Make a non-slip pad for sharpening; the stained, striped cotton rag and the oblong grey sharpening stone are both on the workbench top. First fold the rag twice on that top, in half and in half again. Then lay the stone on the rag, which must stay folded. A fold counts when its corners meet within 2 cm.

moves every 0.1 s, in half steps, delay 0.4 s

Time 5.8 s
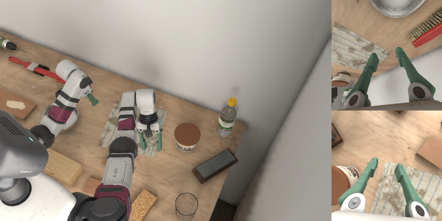C555 R490786409508591459403517518044e470726374 L428772458519596519434498575044e397747398

hold
hold
R500516500508504519500
R502530499517508535500
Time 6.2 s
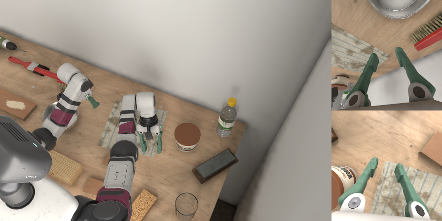C555 R490790409508591459403517518044e470731374 L428775458519596520434497575044e397751398

R505536496515506529500
R503532497507502515487
R493518501 L500500500
R485506505500500500475
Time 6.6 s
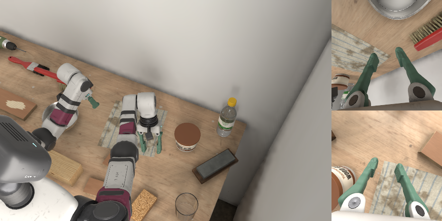C555 R490791409503592461403511519044e472732373 L428775458519596519434498575044e397751398

R481506506
R480506504500500500463
R477508504
R475508505500500503467
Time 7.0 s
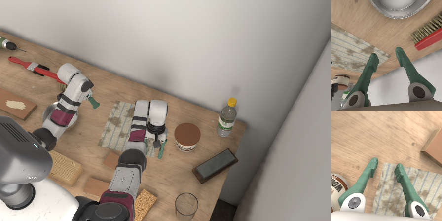C555 R491797408489594467403497523045e476737370 L429775458519596520434497575044e397751398

R484506503
hold
hold
hold
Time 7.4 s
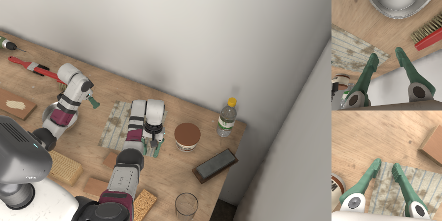C555 R488797409490594468403497523023e474736370 L429775458519596520434497575044e397751398

L503500500
R500502497
hold
R500502500501500502500
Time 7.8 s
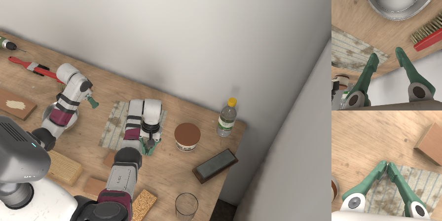C555 R485798410489594468403496523002e473736371 L428775458519596520434498575044e397751398

R500500500512502508500
R500496500524504516500
R500494497535504520500
R499492496545506522500
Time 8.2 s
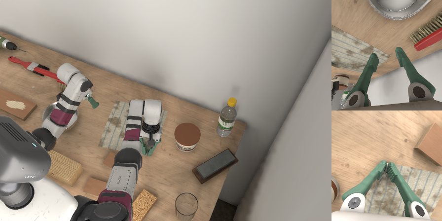C555 R485798410489594468403496523002e473736370 L428775458519596519434498575044e397751398

R495488497551508525500
R493484498553508525500
R494480500546506523500 L500500500
R493474501538504523500
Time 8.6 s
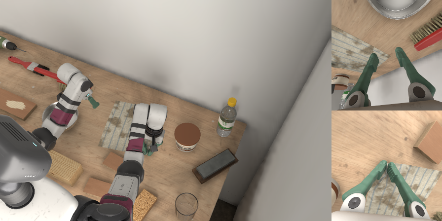C555 R485797410479597484404483523002e475748362 L428775458519596519434498575044e397751398

R493478501526504518500
R494486500515502511500
R497492500
hold
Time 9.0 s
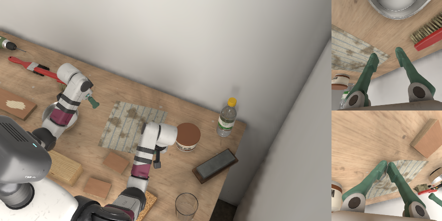C555 R484794410463590522410460517002e477761346 L428775458519596519434498575044e397751398

hold
hold
hold
hold
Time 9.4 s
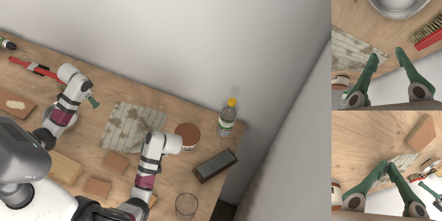C555 R483790410456583534414450513002e479764340 L428775458519596519434498575044e397751398

hold
hold
hold
hold
hold
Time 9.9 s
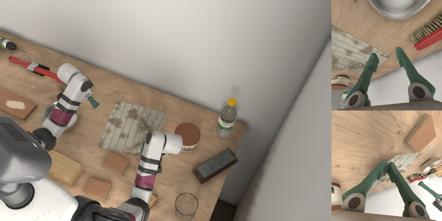C555 R483790410456583534414450513002e479764340 L428775458519596519434497575044e397751398

hold
hold
hold
hold
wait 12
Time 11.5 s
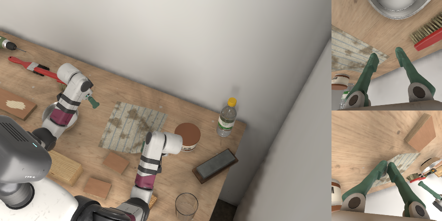C555 R483790410456583534414450513002e479764340 L428775458519596519434498575044e397751398

hold
hold
hold
hold
